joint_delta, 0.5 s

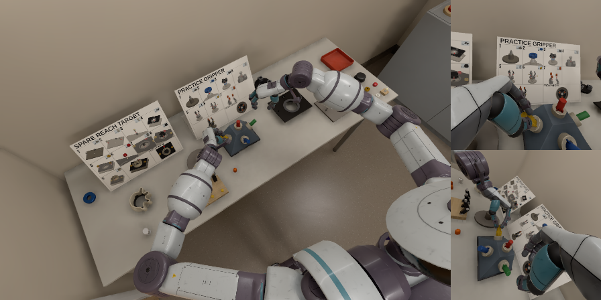R joints 85 32 -57 93 70 -66 -9, 799 -21 207, 7 3 -100, 53 85 7, 45, tips 22 25 153, 33 90 154, 9 91 154. L joints 73 60 -67 108 38 -39 89, 769 209 107, 19 -58 -79, -96 -28 -3, 6, tips 20 -43 152, 33 -65 153, 9 -75 154. Torso joints 479. Base. Camera 208 386 1142, 42 -14 -90, -38 -93 -3

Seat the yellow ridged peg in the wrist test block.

R500500500500500500500499t500499500i500500500 L499510478488488592446494t500482494i499502499m499518492 B500500500
